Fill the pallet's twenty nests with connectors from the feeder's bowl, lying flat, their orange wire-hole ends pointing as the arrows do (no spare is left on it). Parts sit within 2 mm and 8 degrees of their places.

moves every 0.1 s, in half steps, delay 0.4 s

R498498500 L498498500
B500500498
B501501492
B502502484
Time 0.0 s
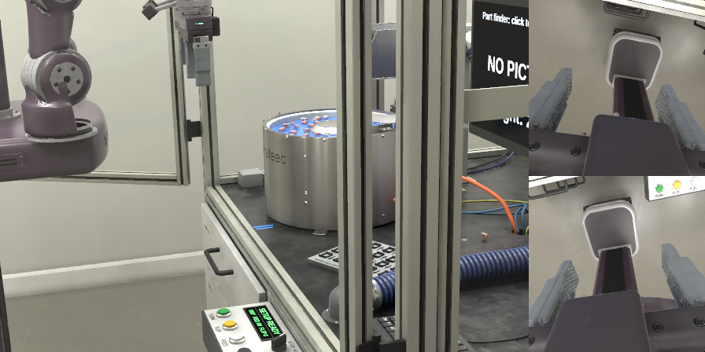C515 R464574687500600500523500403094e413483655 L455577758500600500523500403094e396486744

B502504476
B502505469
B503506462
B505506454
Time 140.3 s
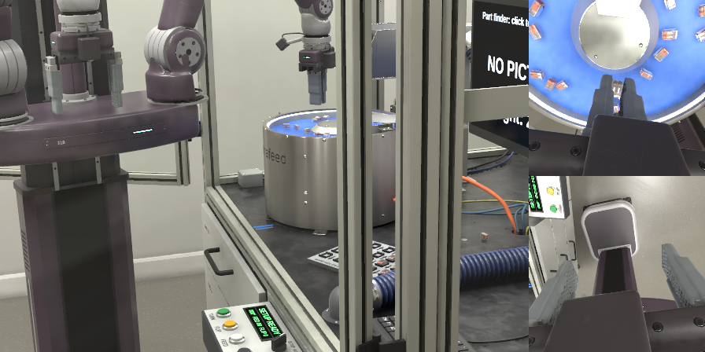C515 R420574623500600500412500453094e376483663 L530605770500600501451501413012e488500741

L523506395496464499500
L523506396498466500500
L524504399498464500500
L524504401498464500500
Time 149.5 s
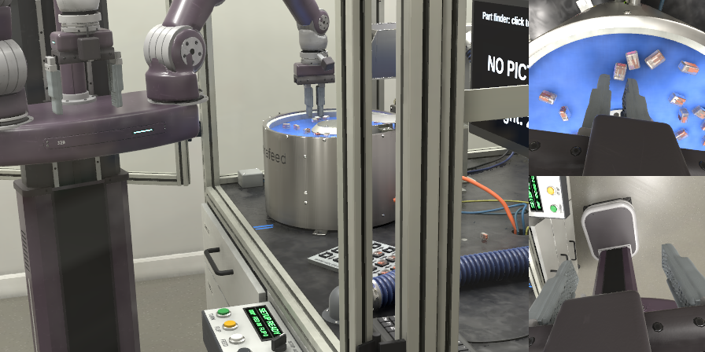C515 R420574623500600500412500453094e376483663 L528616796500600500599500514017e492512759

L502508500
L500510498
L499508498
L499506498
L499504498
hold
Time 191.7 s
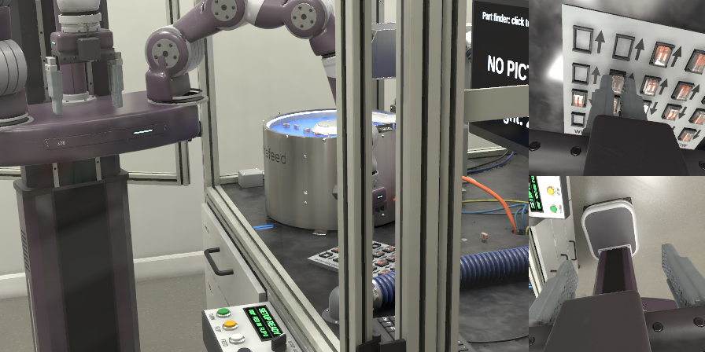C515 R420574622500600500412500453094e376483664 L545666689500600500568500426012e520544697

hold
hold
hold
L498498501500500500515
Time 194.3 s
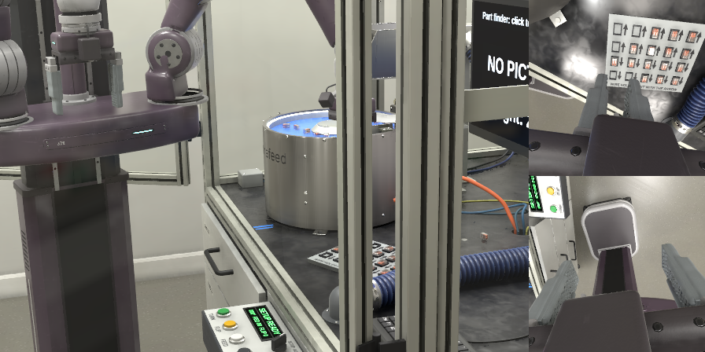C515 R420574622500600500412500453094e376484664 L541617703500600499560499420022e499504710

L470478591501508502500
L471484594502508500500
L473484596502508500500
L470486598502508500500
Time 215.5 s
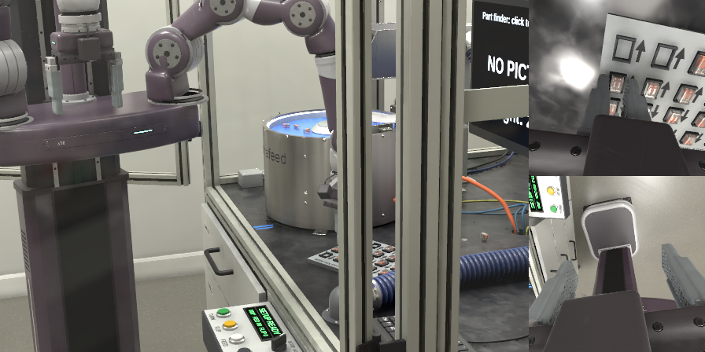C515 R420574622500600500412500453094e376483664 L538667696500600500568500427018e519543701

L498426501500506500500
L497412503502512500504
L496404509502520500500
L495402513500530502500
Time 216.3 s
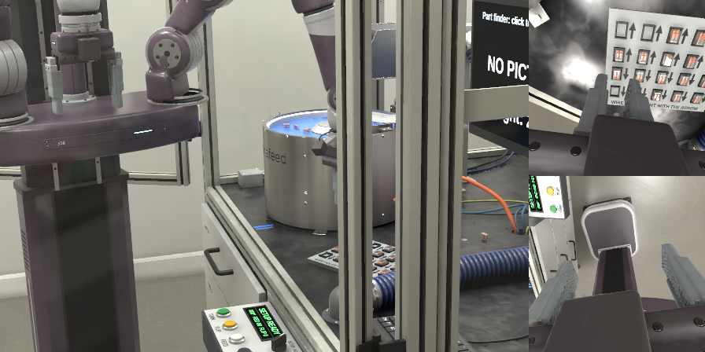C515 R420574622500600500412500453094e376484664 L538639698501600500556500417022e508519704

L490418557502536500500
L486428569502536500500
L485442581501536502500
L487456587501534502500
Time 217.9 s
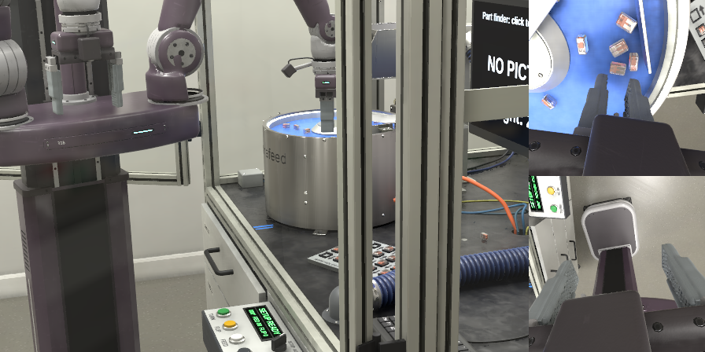C515 R420574623500600500412500453094e376483664 L532616744500600500488500401022e493502731

hold
hold
L498500500
L498506501
L498508501
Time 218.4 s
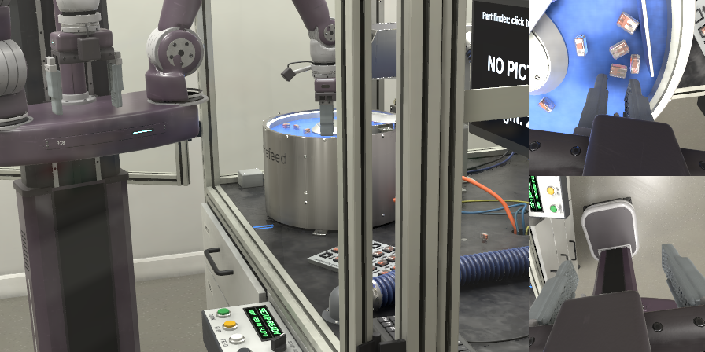C515 R420574623500600500412500453094e376483664 L532617745500600500488500401022e494502731

L498508500
L499506498
L500504498
L500502500
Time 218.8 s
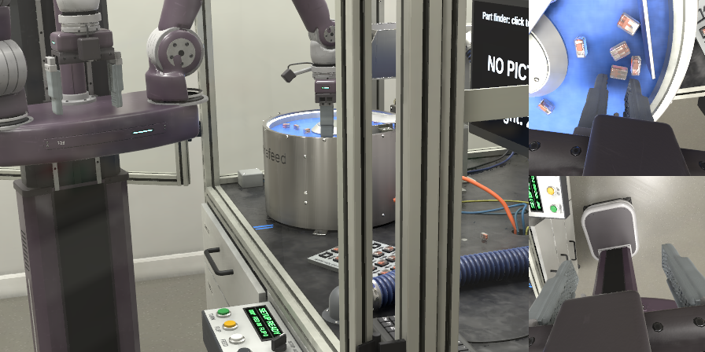C515 R420574623500600500412500453094e376483664 L532618745500600500488500401022e494503732

hold
hold
L496498499500500500492
hold
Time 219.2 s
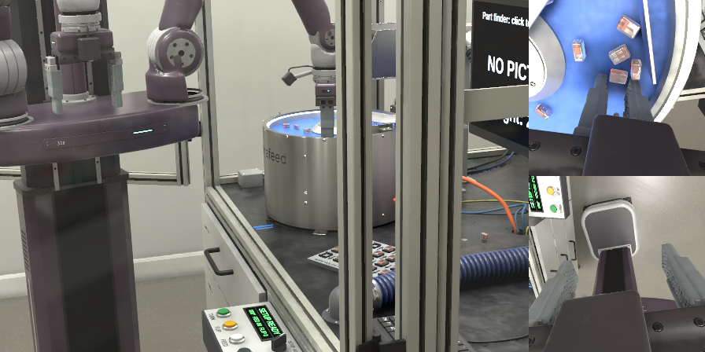C515 R420574623500600500412500453094e376483664 L532619745500600500488500401022e495504732

L498498500
hold
hold
hold
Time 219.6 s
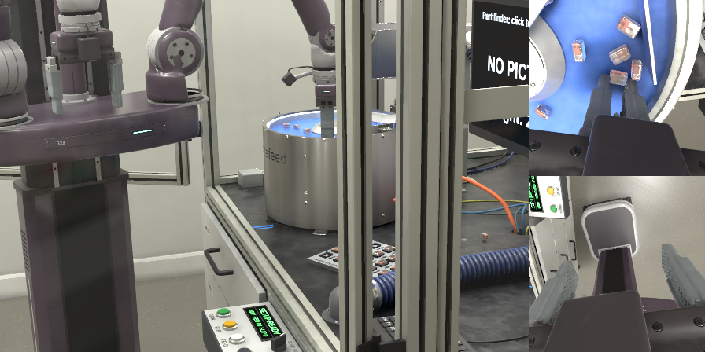C515 R420574623500600500412500453094e376483664 L532619745500600500488500401017e495504732

hold
hold
hold
L499498498
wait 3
L496486501
L496472501
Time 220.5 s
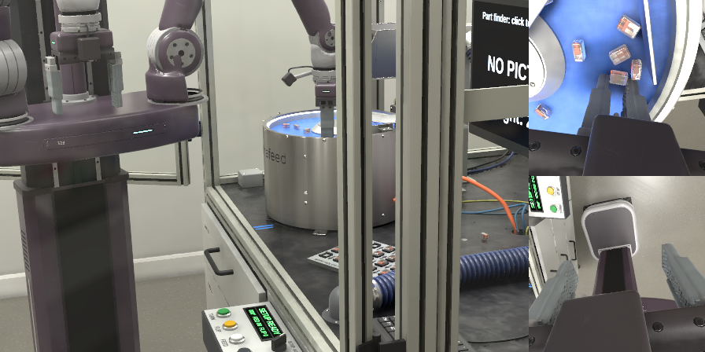C515 R420574623500600500412500453094e376483664 L532619744500600500488500401018e495504732

L498458500
L502448492
L509444469500502500500
L522450444500506500500
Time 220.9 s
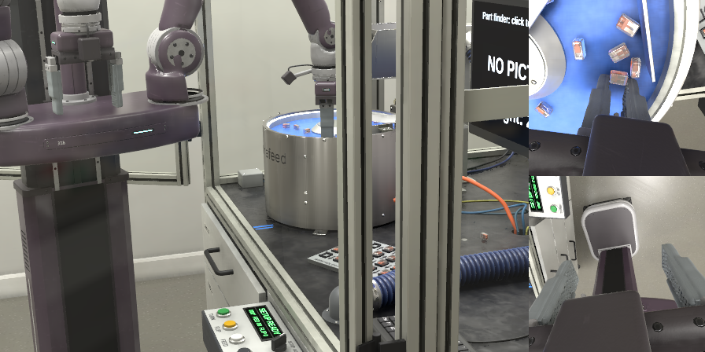C515 R420574623500600500412500453094e376483664 L532616745500600500488500401018e494502731

L529476423500512502500
L534500411498520501500
L537516408498526500500
L534526409498530500500
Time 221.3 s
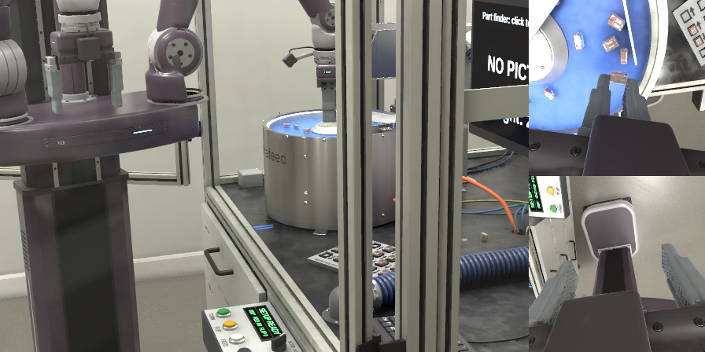C515 R420574623500600500412500453094e376483664 L535605736500600501485501401018e489497726

L531542413498530500500
L529556421497530497500
L526570436497530497500
L518580449499530498500
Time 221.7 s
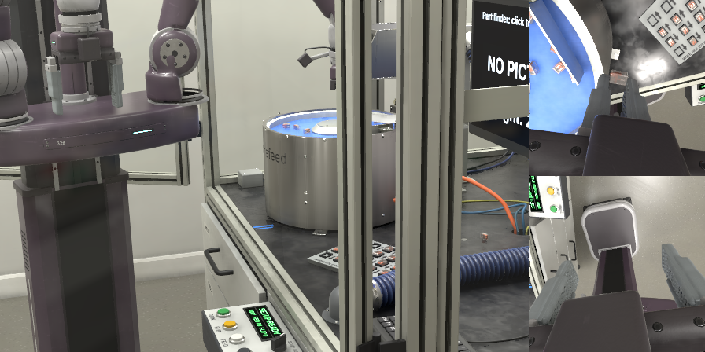C515 R420574623500600500412500453094e376483664 L543609717499600501466501406018e495500718

L512588460499532498500
L508594467499532498500
L506596475499530498500
L504598483500528498500
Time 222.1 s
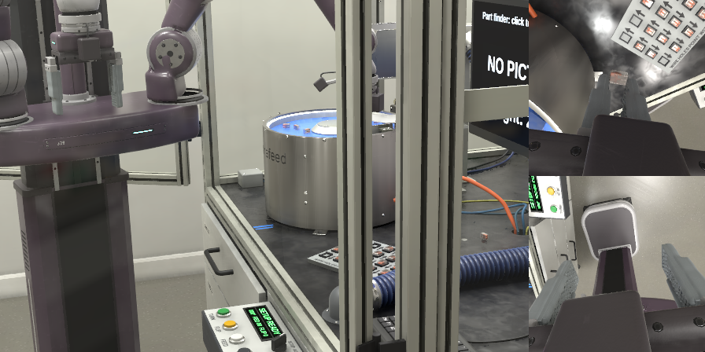C515 R420574622500600500412500453094e376483664 L549625704499600501446500416018e505511710

L501596488500520498500
L499590494499514498500
L499578498
L498564500
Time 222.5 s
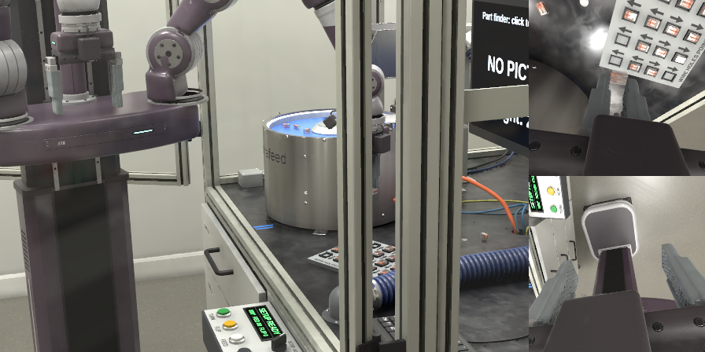C515 R420574622500600500412500453094e376483664 L550643699499600501431500428018e515526705

L496546499
L496530501
L496514501
L496502501500500500500
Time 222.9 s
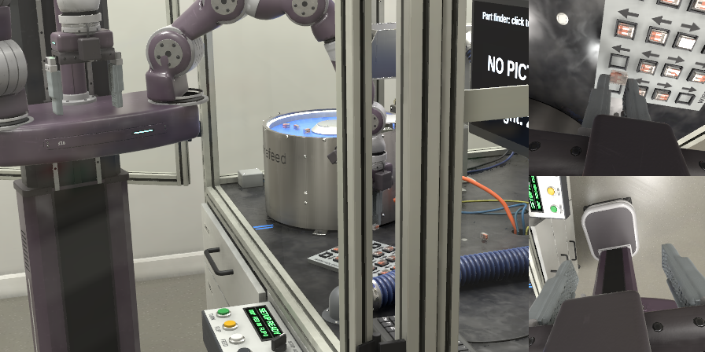C515 R420574622500600500412500453094e376483664 L551662698500600500427500432018e520541704

hold
hold
hold
L500502500
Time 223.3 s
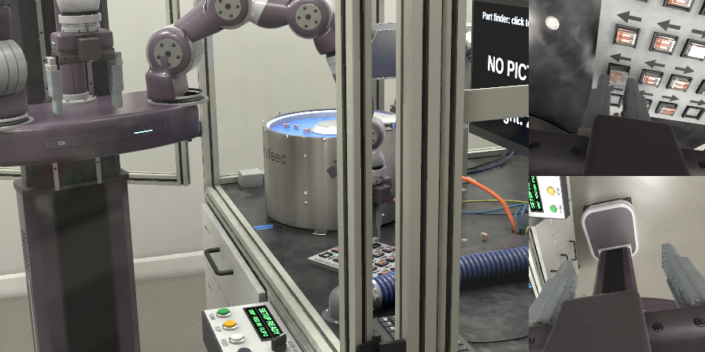C515 R420574622500600500412500453094e376483664 L550665698500600500427500432018e521544704

L500506500
L498506500
L498506501
L498504501
L496502501
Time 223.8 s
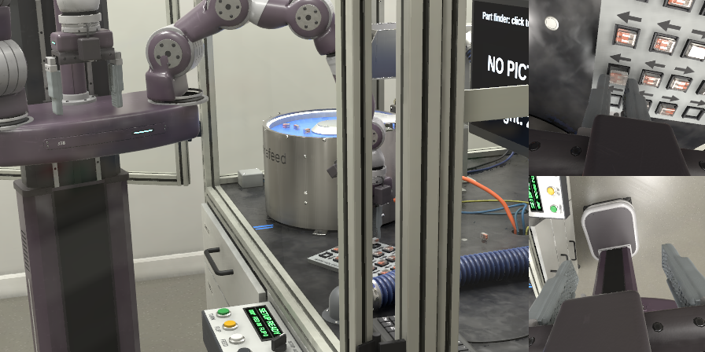C515 R420574622500600500412500453094e376483664 L551666698500600500427500432018e521545704

L498500501
hold
hold
L498498500
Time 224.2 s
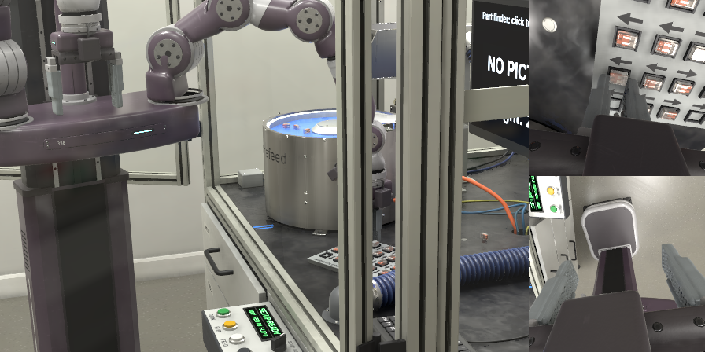C515 R420574622500600500412500453094e376483664 L550667698500600500427500432018e521546704

L498498500500500500514
L498498500500500500506
hold
hold
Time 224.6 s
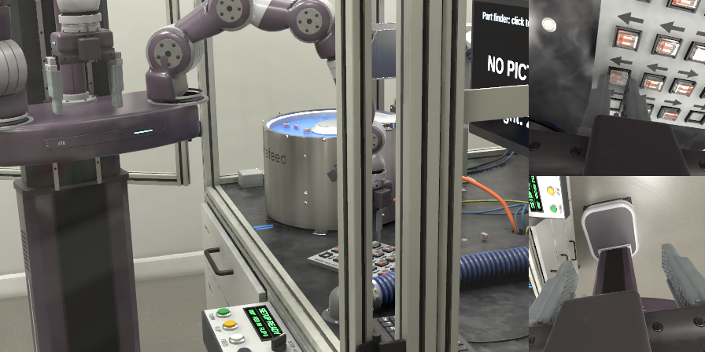C515 R420574622500600500412500453094e376483664 L550667698500600500427500432018e522546704

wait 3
L498486501
L498472501
L498454500
L498440500500496500500
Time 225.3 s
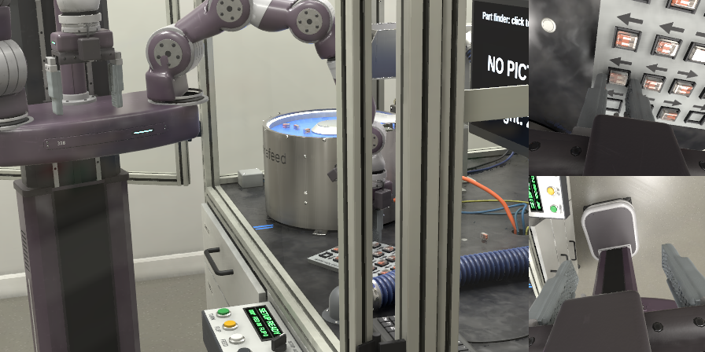C515 R420574622500600500412500453094e376483664 L551667698500600500427500432024e522546703

L498432501500486500500
L498430501500476500493
L499440504500468500500
L497452505500464502500
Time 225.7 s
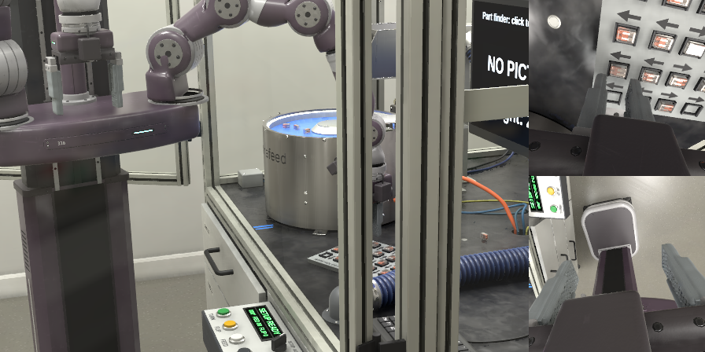C515 R420574622500600500412500453094e376483664 L550660698500600500427500432024e519539704

L497460505500464502500
L497466505500464500500
L497468505500462500500
L497468505500462500500
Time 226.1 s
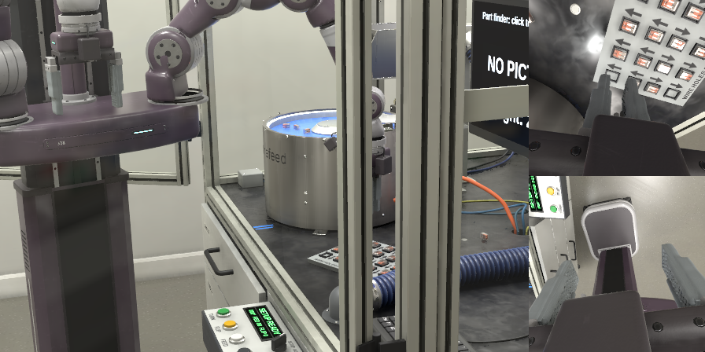C515 R420574622500600500412500453094e376484664 L550647699500600500441500419017e516528705

L497470505500464500500
L497470505500464500500
L496470507500464500500
L496470507500464500500
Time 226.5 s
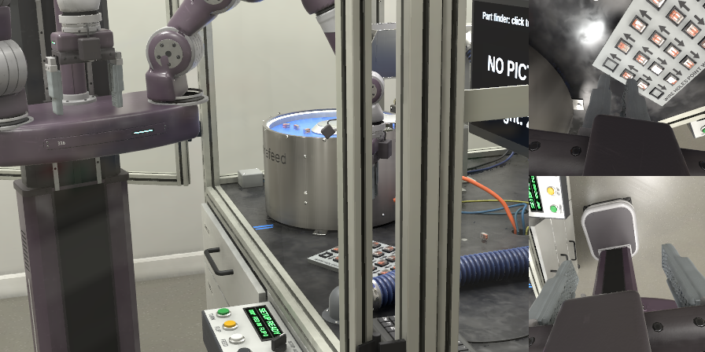C515 R420574622500600500412500453094e376483664 L550639700500600500470500405017e513523706

L496470507500464502500
L494470509500464502500
L494470509500464500500
L495470511500464500500
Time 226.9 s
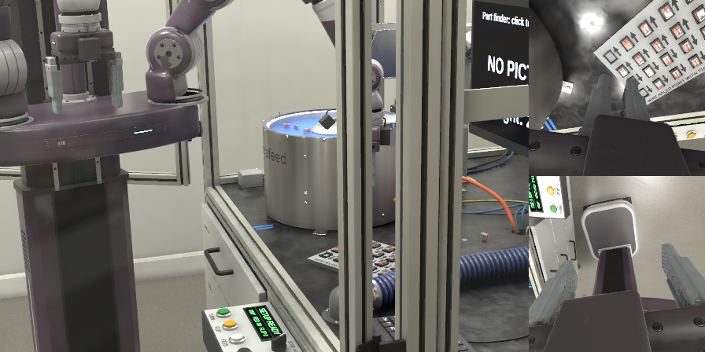C515 R420574622500600500412500453094e376483664 L550634701500600500493500400017e510518707

L495470511500464500500
L496472509500464500500
L496472509500464500500
L495472511500464500500
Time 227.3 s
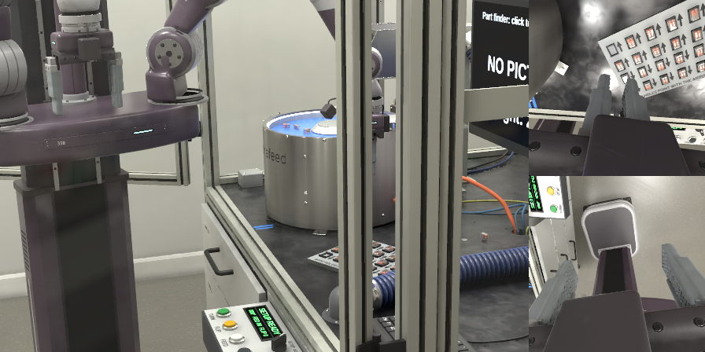C515 R420574622500600500412500453094e376483664 L549627703500600500524500403017e507514709

L494472515500464500500
L494474517500464500500
L493474519500464500500
L493474519502464500500
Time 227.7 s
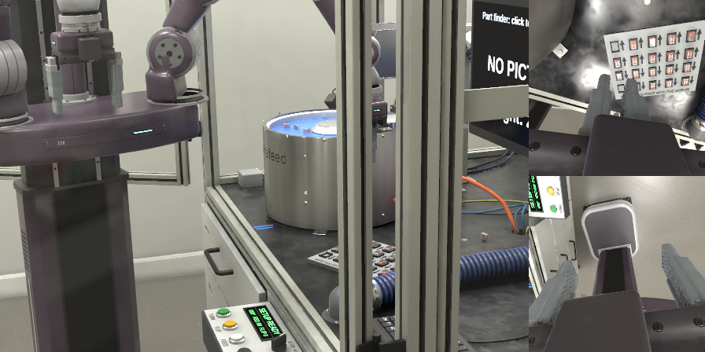C515 R420574622500600500412500453094e376483664 L549622705500600500546500411017e505510710

L491474519501464502500
L493474519500464500500
L493478521500464500500
L492480523500464500500
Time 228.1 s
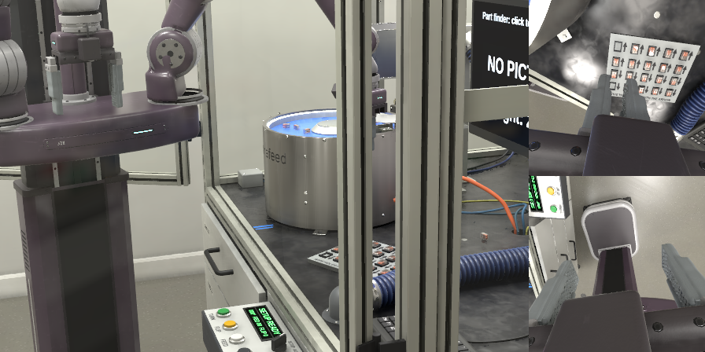C515 R420574622500600500412500453094e376483664 L548616709500600500571500430017e502506713

L492482525500464500500
L490482524500464500500
L492484525500464500500
L492484525500464500500
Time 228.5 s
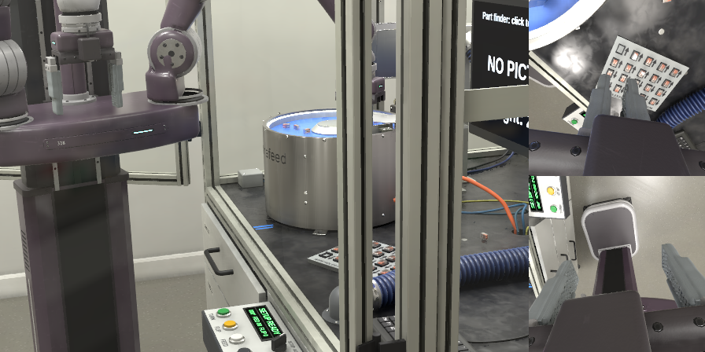C515 R420574622500600500412500453094e376483664 L547612713500600500586500449017e499504715

L491486527502464500500
L491488527502464500500
L493490529500462500500
L491492529500464500500
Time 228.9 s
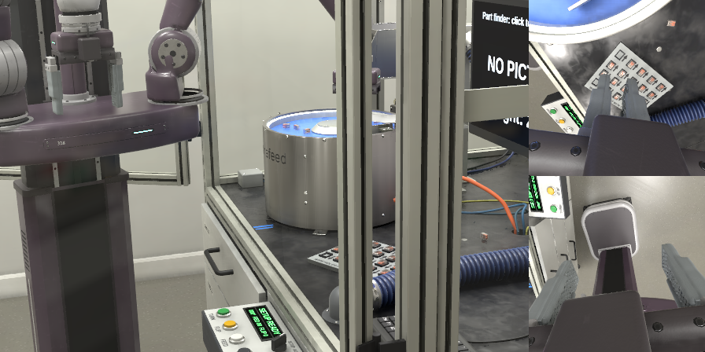C515 R420574622500600500412500453094e376483664 L546608718500600499597500474017e496501718

L491492529500464500500
L491492529500464500500
L491492531500464500500
L490492533502464500500
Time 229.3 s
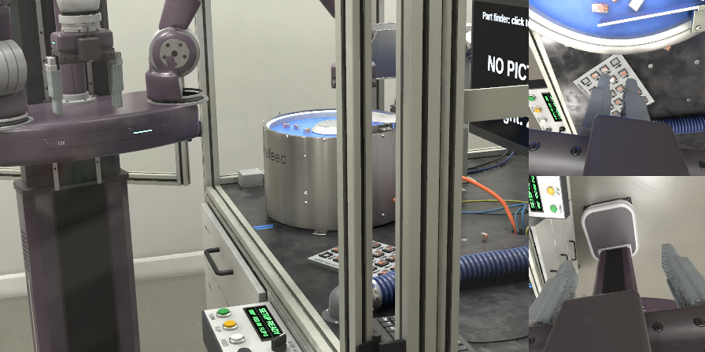C515 R420574622500600500412500453094e376483664 L545606725500600500600500502017e495500721

L489492536502464500500
L488496542500464500500
L485504552500470500500
L486516558502478499500
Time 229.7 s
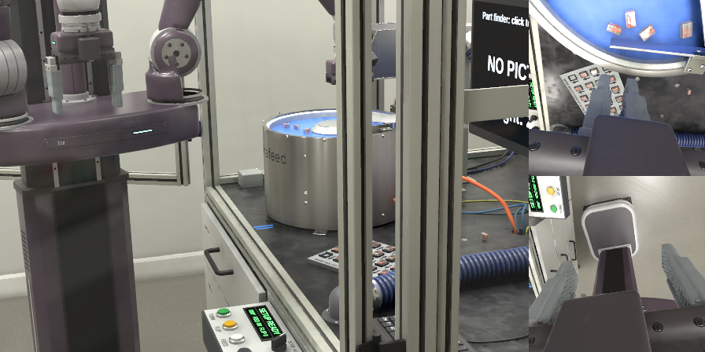C515 R420574623500600500412500453094e376483664 L543605731500600499596500529017e493500724

L489534545502488499500
L494546525
L496542509
L496530501
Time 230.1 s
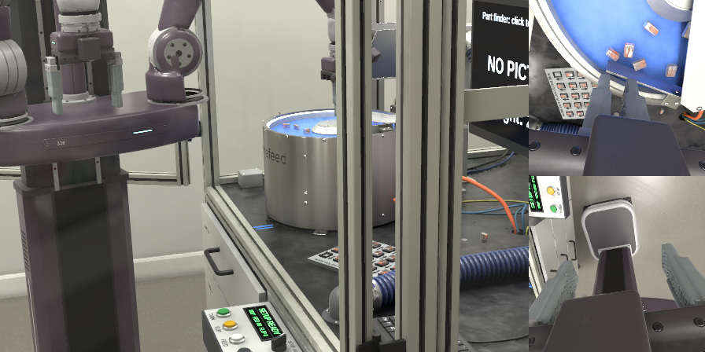C515 R420574623500600500412500453094e376483664 L541606743500600500585500553017e493500729

L496514499
L496504499500500500500
hold
hold
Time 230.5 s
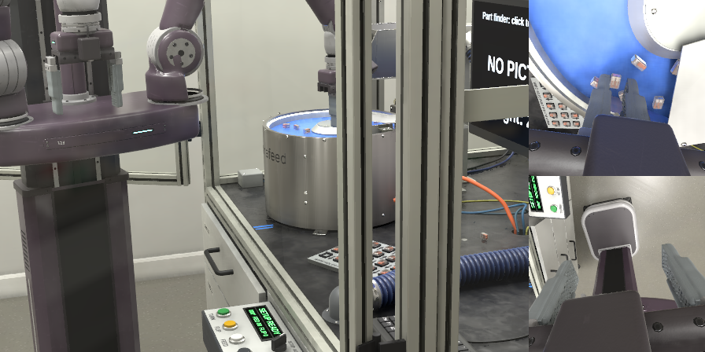C515 R420574623500600500412500453094e376483664 L540615747500600500584500555017e497505732

hold
hold
L500500500
L500504500
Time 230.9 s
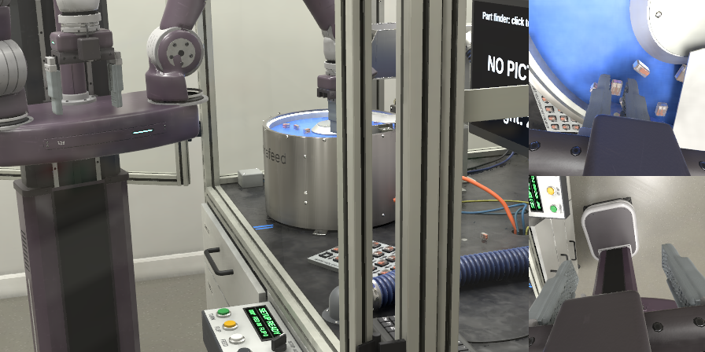C515 R420574623500600500412500453094e376483664 L540616747500600500584500555017e497505732

L500508502
L497510503
L497508503
L498506501
L498504500
L498502500
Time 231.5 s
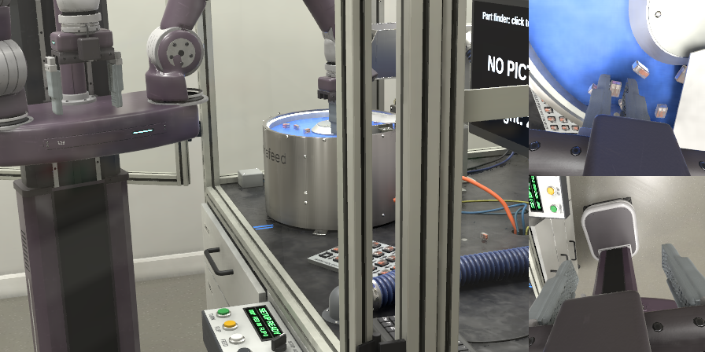C515 R420574623500600500412500453094e376483664 L540618747500600500584500555017e498506733

hold
L498498500500500500493
hold
hold
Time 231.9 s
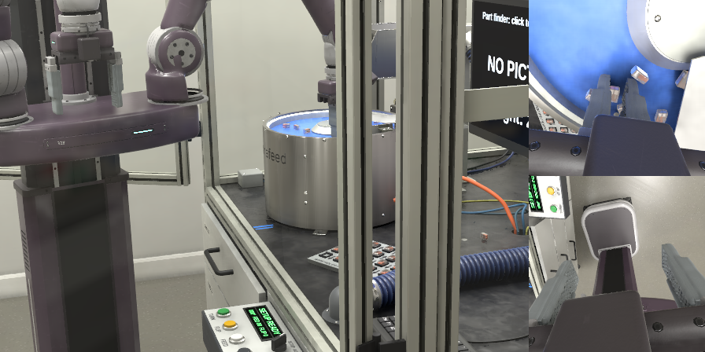C515 R420574623500600500412500453094e376483664 L540619747500600500584500555017e499507733

hold
hold
L496498499500500500497
hold
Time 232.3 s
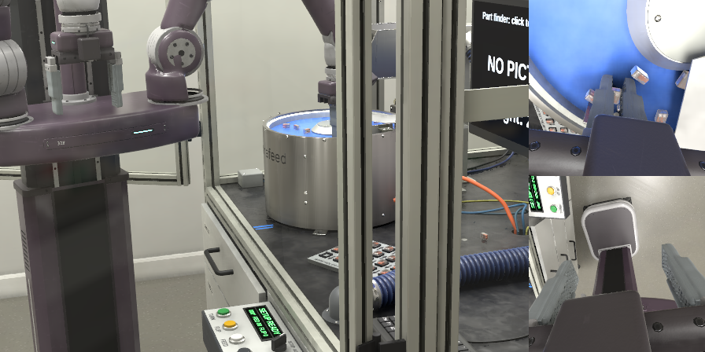C515 R420574623500600500412500453094e376483664 L540619747500600500584500555012e499507733

hold
L498488501
L498476501
L496458499
L498444493
L492440471500504500500
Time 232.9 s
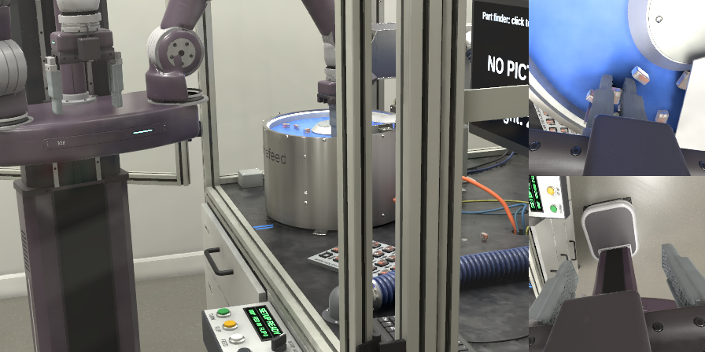C515 R420574623500600500412500453094e376483664 L540619747500600500584500555012e499507733

L486448447500508500500
L484468428500518500500
L482490420500526502500
L483504424500532502500
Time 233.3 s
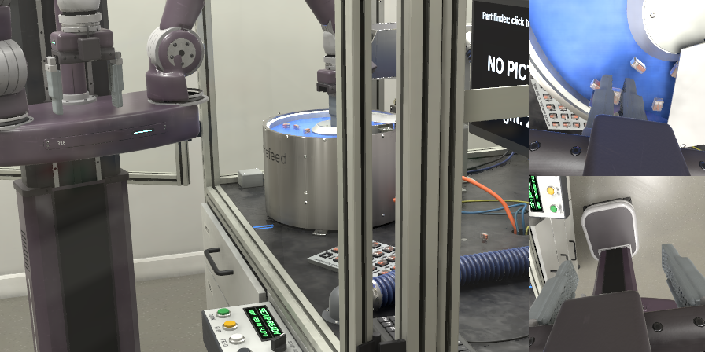C515 R420574623500600500412500453094e376483664 L539610746500600500584500555012e493501730

L484510430498536500500
L485512435498536500500
L483514434498536501500
Re500502500 L485516435498536500500e511500472
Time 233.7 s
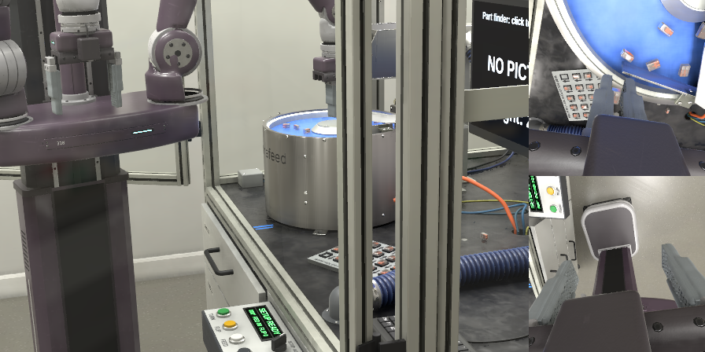C515 R420574622500600500412500453094e376483664 L536605729500600501592500538012e489497722

L484522437498536500500
L486528439500536500500
L487532443500536500500
L488538448498536500500
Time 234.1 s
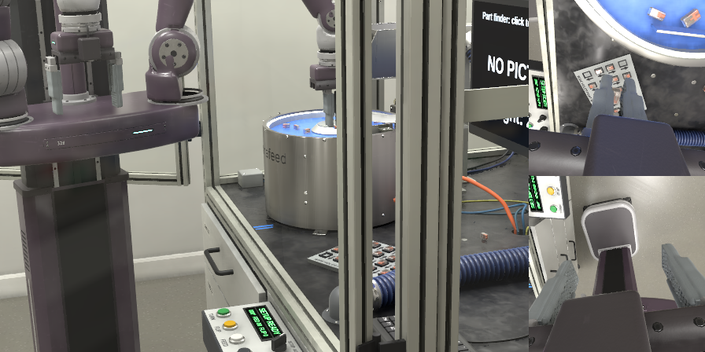C515 R420574623500600500412500453094e376484664 L533607717500600500599500516012e489497716

L487544452498536501500
L488548456498536500500
L489552460498536500500
L492556465498536500500
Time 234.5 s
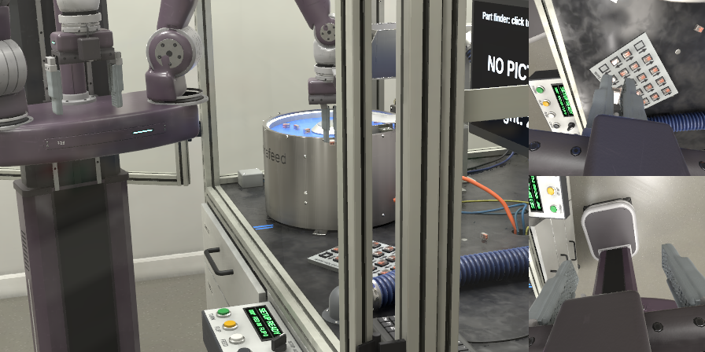C515 R420574622500600500412500453094e376484664 L531615703500600501599500486012e492500709

L495558470498536500500
L496560474498536500500
L495562476498536500500
L494566482499536498500
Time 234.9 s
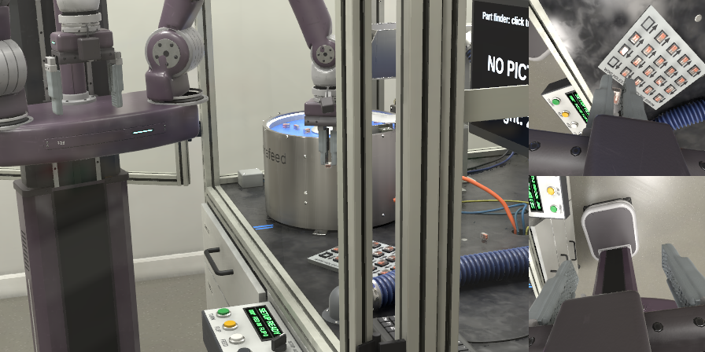C515 R420574622500600500412500453094e376484664 L529626694499600500592501461012e499507703

L494572484500534498500
L493580488500528500500
L492584492498520500500
L495574495499510498500
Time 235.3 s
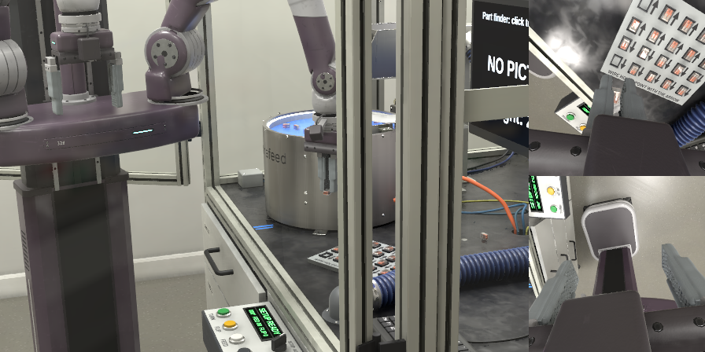C515 R420574622500600500412500453094e376484664 L529638690499600500580501440012e506517697

L499560496
L499544498
L498528500
L498514501
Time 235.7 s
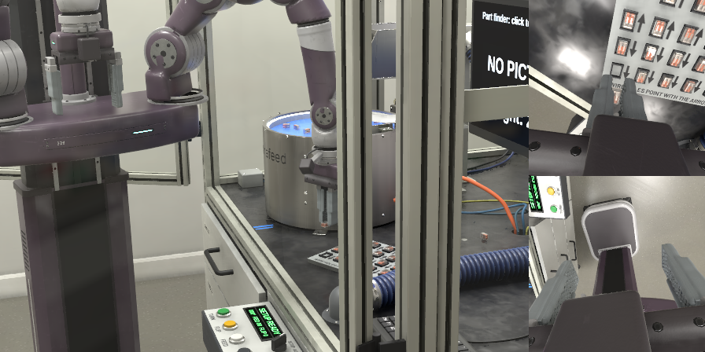C515 R420574622500600500412500453094e376484664 L528655687499600500568501427012e512532693

hold
L496498501
hold
hold
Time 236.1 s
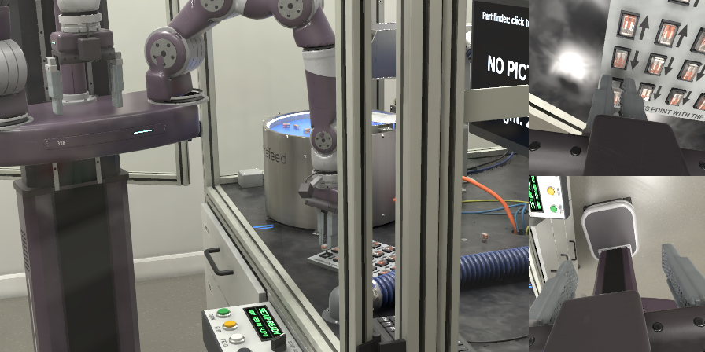C515 R420574622500600500412500453094e376484664 L528664687500600500568500427012e514539692

L498504501500502500500
L498508501
L498508501
L498506501
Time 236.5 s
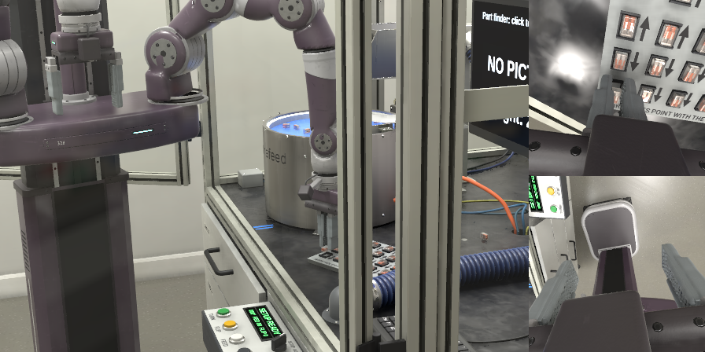C515 R420574622500600500412500453094e376484664 L528664687500600500568500427012e514539692

L498504501
L498502501
hold
hold
